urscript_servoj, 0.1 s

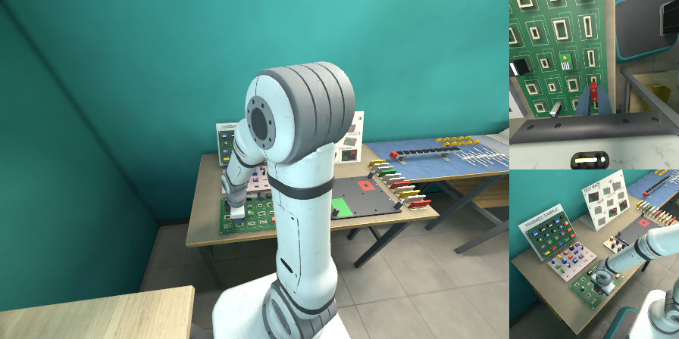R joints -14 11 139 0 30 114, 383 79 861, 0 0 -100, -98 18 0, 11. Torso joints 431. Camera 4 126 1470, 71 -21 -67, -29 -96 0
servoj([-0.2384, 0.1967, 2.4237, 0.0018, 0.5209, 1.9888])
rq_move(230)
set_torso([0.431])

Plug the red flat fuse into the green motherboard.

servoj([-0.2377, 0.2071, 2.4241, 0.0017, 0.5105, 1.9879])
rq_move(255)
